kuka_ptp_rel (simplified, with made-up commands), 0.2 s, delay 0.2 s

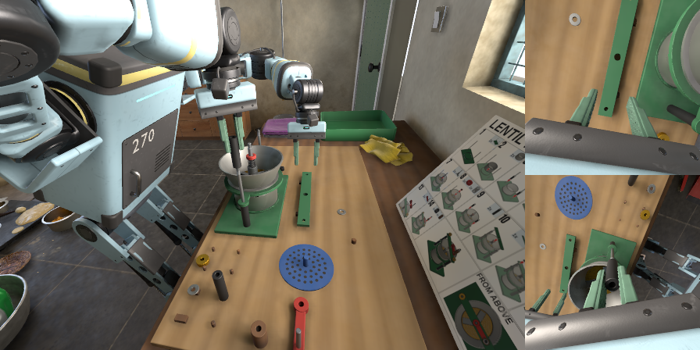R joints 146 33 -104 120 -66 82 -38, 384 -112 1061, 0 -1 -100, -87 -50 0, 19. L joints 116 33 -101 93 -81 67 147, 532 109 903, 0 -26 -97, -100 0 -1, 48. Torso joints 423. Base. Camera 555 -554 1265, -21 83 -52, 98 20 -9

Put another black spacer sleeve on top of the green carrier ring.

R: PTP_REL {A1 -0.11, A2 -0.06, A3 -0.05, A4 0.08, A5 -0.14, A6 -0.11, A7 0.12}
R: GRIP(0.0)
